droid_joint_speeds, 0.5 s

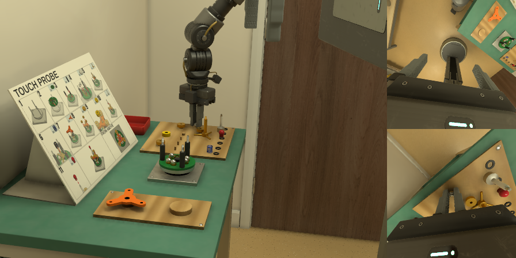R joints 61 76 -114 79 -37 2 52, 313 -643 15, 0 0 -100, -70 72 0, 13. L joints 128 22 -96 132 -71 31 -156, 366 128 452, 0 0 -100, 0 -100 0, 110. Torso joints 929. Camera 638 967 592, -18 -92 -34, -98 18 3

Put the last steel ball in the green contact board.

[0.19, 0.11, 0.12, 0.36, -0.31, -0.20, 0.18, 0.91, 0.00, 0.01, 0.00, 0.00, 0.00, 0.00, -0.01, 0.00, 0.000]
